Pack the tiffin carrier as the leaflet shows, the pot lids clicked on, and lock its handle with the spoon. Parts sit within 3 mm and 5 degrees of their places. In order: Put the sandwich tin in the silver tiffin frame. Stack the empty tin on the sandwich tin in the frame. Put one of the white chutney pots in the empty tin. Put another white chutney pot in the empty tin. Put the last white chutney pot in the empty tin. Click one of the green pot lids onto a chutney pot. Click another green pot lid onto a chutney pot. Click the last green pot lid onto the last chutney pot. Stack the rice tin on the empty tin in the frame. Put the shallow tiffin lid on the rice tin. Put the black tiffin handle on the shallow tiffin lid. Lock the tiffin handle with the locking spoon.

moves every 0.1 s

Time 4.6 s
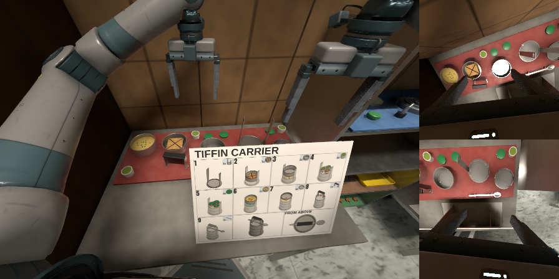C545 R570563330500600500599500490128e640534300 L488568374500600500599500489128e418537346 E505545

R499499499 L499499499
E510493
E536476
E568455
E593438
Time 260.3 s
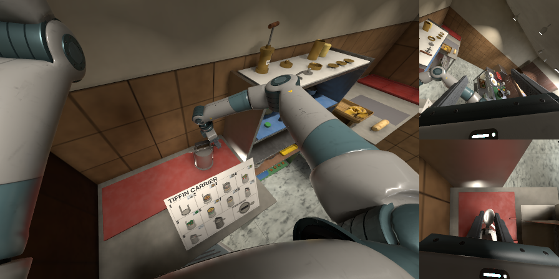C549 R516668390536593512532500405031e564565359 L507460310597525501520423440128e427524323 E485548

hold
hold
R500499499500500500500
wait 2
R500489499499500502536
R500477499499500504500
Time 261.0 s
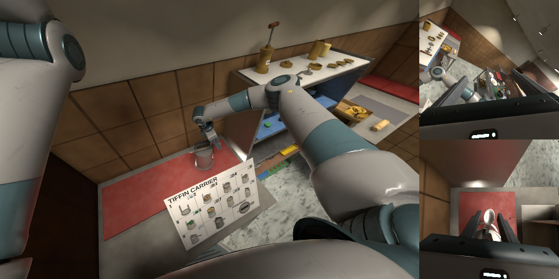C549 R516668390535593512532500405048e564565359 L507460310597525501520423440128e427524324 E485548

R500462499498500506500
R500453498497500508500e524472499
R497450495496500512500e529472497
R492451490495500515500
R486455482494500517500
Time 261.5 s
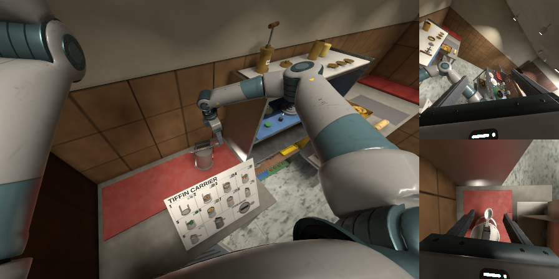C549 R515650389522597508532501405084e575554358 L507460310597525501520423440128e427524324 E485548

R482458477493500518500
R482467476494500516500
R484476480495500512500
R489486486497500507500
hold
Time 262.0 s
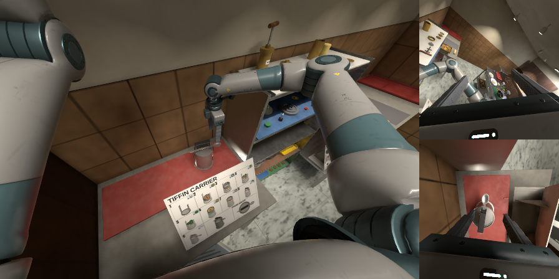C549 R508638382502600501532500405084e586550356 L507460310597525501520423440128e427523324 E485548

hold
R499498498
hold
hold
hold
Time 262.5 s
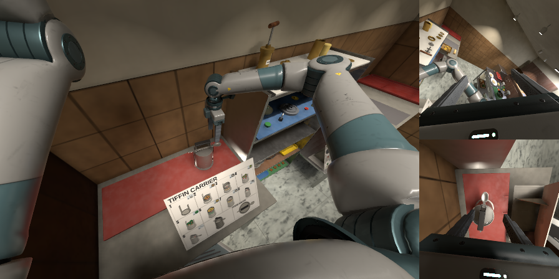C549 R508637381501600500532500405084e586550356 L507460310597525501520423440128e427523323 E485548

hold
hold
hold
hold
hold
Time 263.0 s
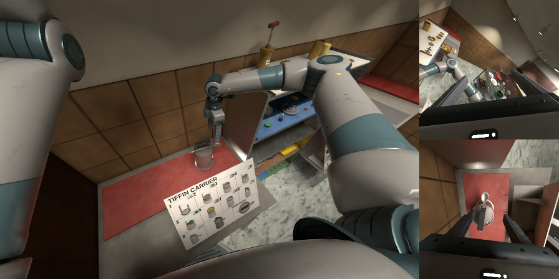C549 R508637381501600500532500405084e586550356 L507460310597525501520423440128e427523323 E485548

done
